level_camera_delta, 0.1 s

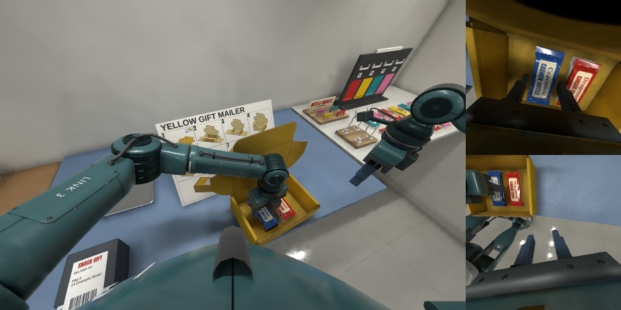R 331 349 269, -14 99 0, 76 11 64, 36. L 102 522 266, 1 100 0, 89 -1 46, 57. Base. Head 0 45. Camera 562, 0 71 71, 100 0 0

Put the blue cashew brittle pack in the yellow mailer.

L500500500500500500507 B500500500 E499500
